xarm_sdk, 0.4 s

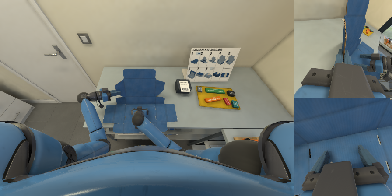R 437 53 23, 63 1 -77, 0 -100 -2, 94. L 524 211 147, 45 -82 -34, -82 -53 20, 6. Base. Head 0 58. Camera 99 0 747, 53 0 -85, 0 -100 0
right.set_servo_cartesian([437.1, 53.1, 23.2, -178.9, -39.2, -0.8])
right.set_gripper_position(849)
left.set_servo_cartesian([524.3, 211.1, 147.5, 150.0, -66.7, -29.1])
left.set_gripper_position(59)
base.move(0.0, 0.0, 0.0)
head.move(0.0, 58.0)

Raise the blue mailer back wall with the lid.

right.set_servo_cartesian([404.6, 52.3, 13.7, -179.8, -39.2, -0.3])
right.set_gripper_position(850)
left.set_servo_cartesian([517.8, 210.7, 149.6, 150.3, -67.5, -29.5])
left.set_gripper_position(48)
